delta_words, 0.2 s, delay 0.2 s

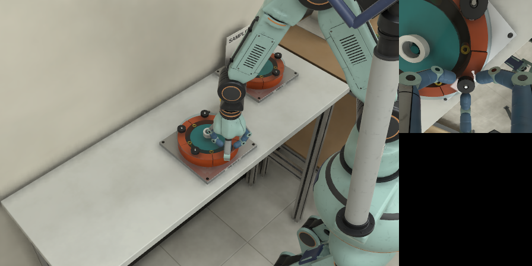R 91 1040 935, 0 100 0, 80 0 -60, 35, tips 0 -25 133, 22 13 133, -22 13 132. Base. Camera 1932, 0 72 69, 100 -1 0

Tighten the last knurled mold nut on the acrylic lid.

R right 0 tipaway 0 close 28t500508499i492495498m508495500 B500500500
